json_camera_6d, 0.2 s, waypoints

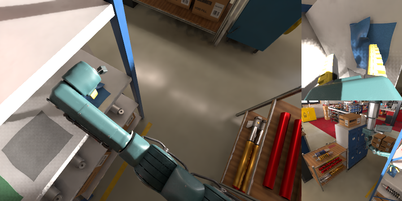R -290 -53 548, -48 3 88, 73 57 38, 83. Base. Camera 1492, 0 -36 -93
{"arm": {"position": [-0.290, -0.053, 0.548], "rotation": [0.489, -0.822, 0.291, 0.729, 0.569, 0.381], "gripper": 0.083}, "base": [0.000, 0.000, 0.000]}

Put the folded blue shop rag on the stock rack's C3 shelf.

{"arm": {"position": [-0.287, -0.053, 0.550], "rotation": [0.393, -0.886, 0.245, 0.788, 0.462, 0.406], "gripper": 0.074}, "base": [0.000, 0.000, 0.000]}
